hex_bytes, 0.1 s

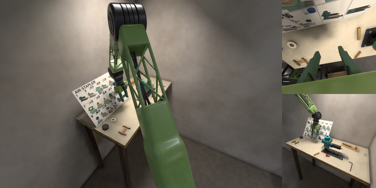R -130 608 797, 22 97 -10, 44 -1 90, 55. Base. Head -23 35. Camera 707, 0 57 82, 100 0 0

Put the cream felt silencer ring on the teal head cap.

81F6C887580487382B79A800800800800800
